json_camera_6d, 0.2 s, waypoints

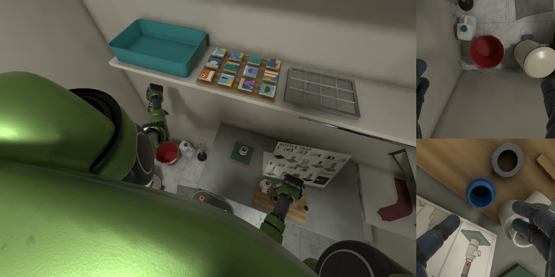R 462 296 878, -3 47 88, -91 36 -22, 60, tips 0 -39 145, 12 38 146, -12 38 147. L -344 -128 998, 0 46 89, -45 79 -41, 126, tips 0 75 145, 12 -74 147, -12 -74 147. Base. Camera 1029, 0 -45 -89
{"right": {"position": [0.462, 0.296, 0.878], "rotation": [0.421, 0.807, -0.415, -0.907, 0.359, -0.222], "gripper": 0.060, "thumb": [0.000, -0.039, 0.145], "index": [0.012, 0.038, 0.146], "middle": [-0.012, 0.038, 0.147]}, "left": {"position": [-0.344, -0.128, 0.998], "rotation": [0.893, 0.400, -0.207, -0.450, 0.794, -0.408], "gripper": 0.126, "thumb": [0.000, 0.075, 0.145], "index": [0.012, -0.074, 0.147], "middle": [-0.012, -0.074, 0.147]}, "base": [0.000, 0.000, 0.000]}

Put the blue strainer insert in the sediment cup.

{"right": {"position": [0.472, 0.316, 0.890], "rotation": [0.528, 0.753, -0.393, -0.849, 0.457, -0.264], "gripper": 0.060, "thumb": [0.000, -0.039, 0.146], "index": [0.012, 0.038, 0.146], "middle": [-0.012, 0.039, 0.146]}, "left": {"position": [-0.343, -0.128, 0.997], "rotation": [0.893, 0.401, -0.206, -0.450, 0.795, -0.407], "gripper": 0.126, "thumb": [0.000, 0.075, 0.145], "index": [0.012, -0.074, 0.147], "middle": [-0.012, -0.074, 0.147]}, "base": [0.000, 0.000, 0.000]}
